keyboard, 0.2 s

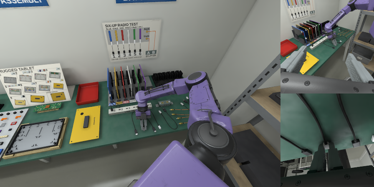R 24 717 356, 6 82 -57, 99 0 10, 12. L -384 348 21, 62 29 73, 72 18 -67, 94. Base. Head -42 47. Camera 1535, 0 73 68, 100 0 0

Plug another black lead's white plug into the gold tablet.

R> r16 s1 x12
